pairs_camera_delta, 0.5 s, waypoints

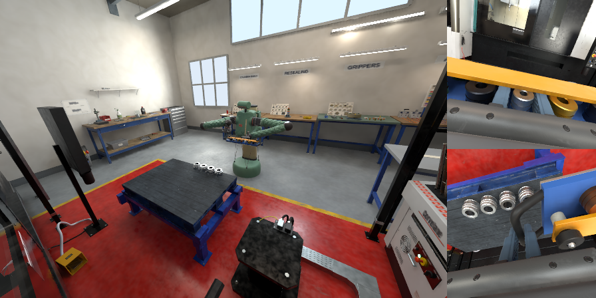R 21 -147 1974, -21 98 -5, 85 16 -50, 12. L 233 -105 1848, -53 29 -80, -85 -17 50, 31. Base. Camera 1537, -5 -92 -39

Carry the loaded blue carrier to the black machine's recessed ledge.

R: position x=+0 y=-2 z=-1 rotation rx=-0.5 ry=+0.5 rz=+0.1 grip=-12 | L: position x=+0 y=-6 z=-2 rotation rx=-0.9 ry=+0.1 rz=-0.4 grip=-1 | base forward=+22 left=-47 turn_left=+0.0
